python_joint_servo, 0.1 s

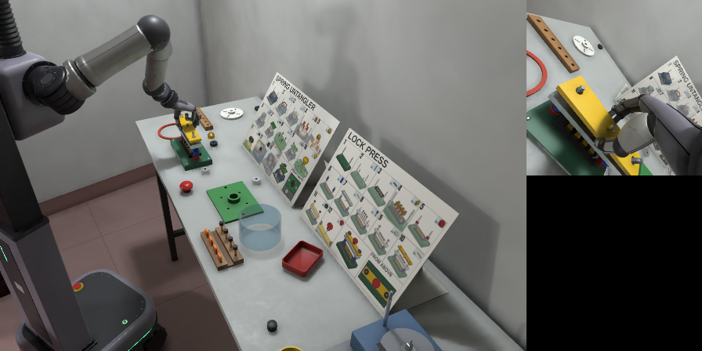R joints 123 30 26 117 54 55 -53, 488 -168 118, -1 -3 -100, 88 -47 1, 35, tips 13 14 104, 20 62 105, 5 61 105, -9 36 47. Torso joints 811. Base. Camera -506 -1245 887, 66 50 -57, 59 -81 -2
arm.servo_j([2.145, 0.521, 0.462, 2.051, 0.934, 0.953, -0.923])
arm.gripper.move(0.035)
arm.move_thumb(0.013, 0.014, 0.104)
arm.move_index(0.020, 0.062, 0.105)
arm.move_middle(0.005, 0.061, 0.105)
arm.move_ring(-0.009, 0.036, 0.047)
torso.move(0.811)
base.move(0.000, 0.000, 0.000)

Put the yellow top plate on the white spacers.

arm.servo_j([2.156, 0.524, 0.461, 2.054, 0.941, 0.952, -0.932])
arm.gripper.move(0.020)
arm.move_thumb(0.013, 0.032, 0.100)
arm.move_index(0.020, 0.053, 0.103)
arm.move_middle(0.004, 0.054, 0.102)
